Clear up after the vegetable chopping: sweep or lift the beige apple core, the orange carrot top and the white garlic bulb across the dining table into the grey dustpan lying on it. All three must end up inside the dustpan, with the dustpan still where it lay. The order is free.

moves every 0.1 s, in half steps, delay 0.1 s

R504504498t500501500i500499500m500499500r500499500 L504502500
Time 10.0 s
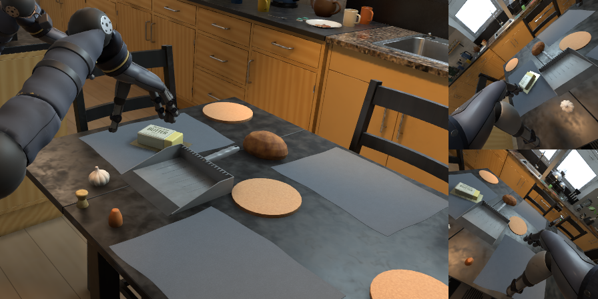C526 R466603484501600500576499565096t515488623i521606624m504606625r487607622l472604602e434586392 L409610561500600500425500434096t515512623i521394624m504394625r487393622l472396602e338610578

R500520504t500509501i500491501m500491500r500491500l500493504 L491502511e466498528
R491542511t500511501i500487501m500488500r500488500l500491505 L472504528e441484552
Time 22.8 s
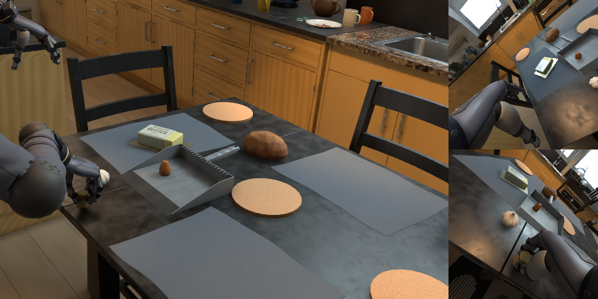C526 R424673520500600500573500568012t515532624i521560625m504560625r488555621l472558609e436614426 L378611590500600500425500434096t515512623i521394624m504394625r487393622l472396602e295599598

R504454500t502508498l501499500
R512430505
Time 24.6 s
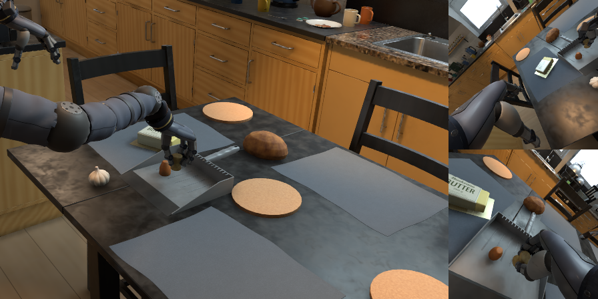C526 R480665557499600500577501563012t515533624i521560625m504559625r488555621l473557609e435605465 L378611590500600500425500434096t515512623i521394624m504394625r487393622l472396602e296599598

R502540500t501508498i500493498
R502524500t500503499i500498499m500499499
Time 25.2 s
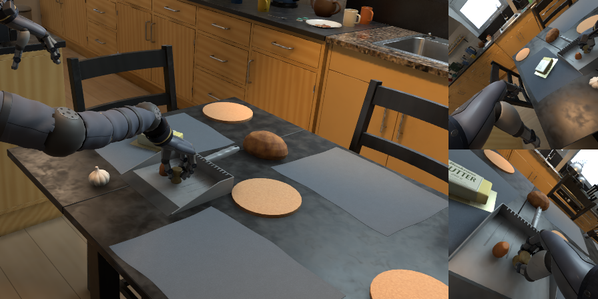C526 R480672557500600500577500563016t515531624i521561626m503561625r488557621l473558609e434607466 L378611590500600500424500434096t515512623i521394624m504394625r487393622l472396602e296599598

Rt500489500i500513500m500512500r500514500l500516500
Rt500486500i500516500m500515501r500519500l499516501
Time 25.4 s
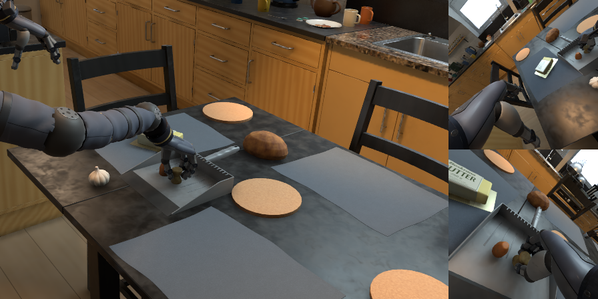C526 R480672557500600500578500563021t515528624i521564625m503564625r488560621l473561609e434607466 L378611590500600500424500434096t515512623i521394624m504394625r487393622l472396602e295599598

Rt500488500l500513501
Rr500510500l500510499
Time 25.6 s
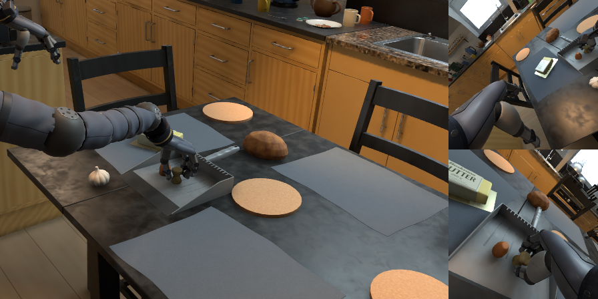C526 R480672557500600500578500563041t515519624i521575626m503575625r487573621l472574610e434607466 L378611590500600500425500434096t515512623i521394624m504394625r487393622l472396602e295599598

hold
Rr500502500l500504499
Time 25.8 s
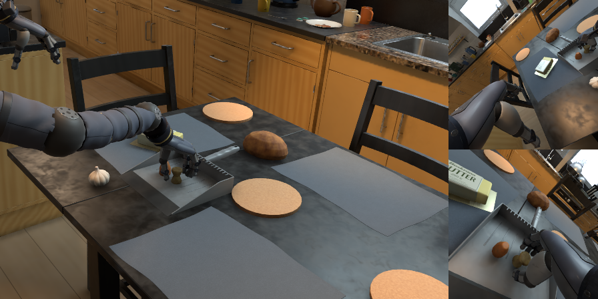C526 R480672557500600500578500563048t515515624i521579625m503578626r487578621l472579610e434607466 L378611590500600500425500434096t515512623i521394624m504394625r487393622l472396602e295599598

hold
Rm501501500
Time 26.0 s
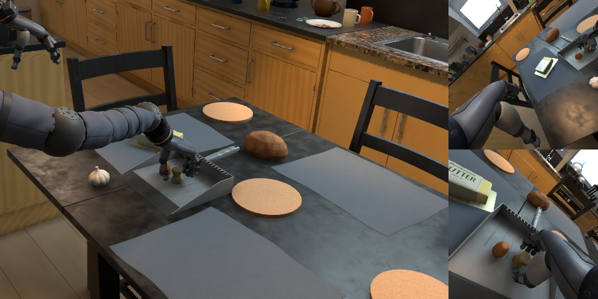C526 R480672557500600500577500563049t515515624i521579625m504579626r487579621l472581609e434607466 L378611590500600500425500434096t515512623i521394624m504394625r487393622l472396602e295599598

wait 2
R502476500
R500446500e512482493
